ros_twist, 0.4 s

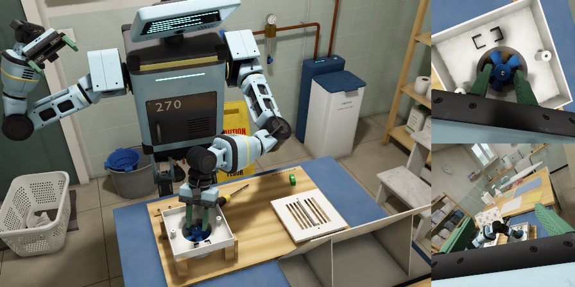R 219 -358 562, 89 44 -10, 38 -85 -38, 106. L 525 -44 106, 34 -20 -92, -51 -86 -1, 40. Base. Camera 1322 -148 988, -79 17 -59, 24 97 -3

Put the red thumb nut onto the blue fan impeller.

right_twist: {linear: {x: 0.052, y: -0.119, z: -0.210}, angular: {x: -0.73, y: 0.05, z: 0.12}}
right_gripper: {position: 0.098}
left_twist: {linear: {x: -0.077, y: 0.119, z: 0.082}, angular: {x: -0.11, y: -0.25, z: 0.42}}
left_gripper: {position: 0.033}
cmd_vel: {linear: {x: 0.000, y: 0.000}, angular: {z: 0.000}}
